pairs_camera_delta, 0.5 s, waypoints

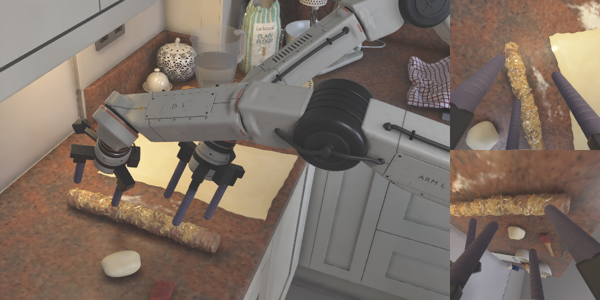R -82 120 1077, -42 83 36, 86 25 43, 92. L -263 68 1148, -32 51 80, 42 -68 60, 92. Camera 807, 5 -82 -57

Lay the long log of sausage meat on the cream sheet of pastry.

R: position x=-1 y=+5 z=+1 rotation rx=-0.6 ry=+0.5 rz=+1.5 | L: position x=-2 y=-1 z=+3 rotation rx=+0.3 ry=-0.4 rz=+0.5
